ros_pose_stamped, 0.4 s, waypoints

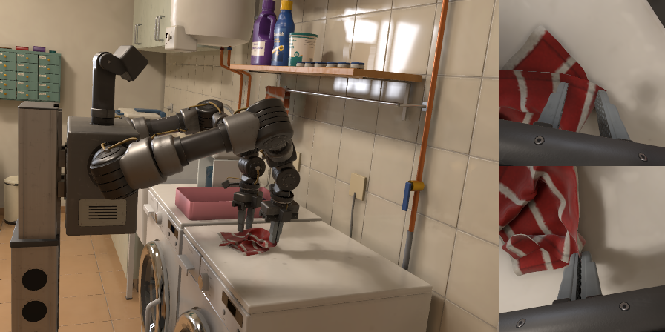R 557 -125 893, 0 18 -98, 99 14 2, 2. L 518 33 879, -4 -3 -100, 81 58 -5, 37. Base. Camera -46 -1429 1375, 35 92 -18, 94 -34 8
right_pose: {position: {x: 0.5566, y: -0.1253, z: 0.8933}, orientation: {x: -0.652, y: -0.753, z: -0.066, w: 0.058}}
right_gripper: {position: 0.0023}
left_pose: {position: {x: 0.5177, y: 0.0331, z: 0.8786}, orientation: {x: -0.459, y: -0.888, z: 0.021, w: 0.012}}
left_gripper: {position: 0.0367}
base: {forward: 0.0000, left: 0.0000, turn_left: 0.000}

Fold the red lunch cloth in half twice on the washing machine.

right_pose: {position: {x: 0.5562, y: -0.1253, z: 0.8935}, orientation: {x: -0.652, y: -0.753, z: -0.066, w: 0.058}}
right_gripper: {position: 0.0000}
left_pose: {position: {x: 0.5177, y: 0.0325, z: 0.8676}, orientation: {x: -0.458, y: -0.888, z: 0.022, w: 0.012}}
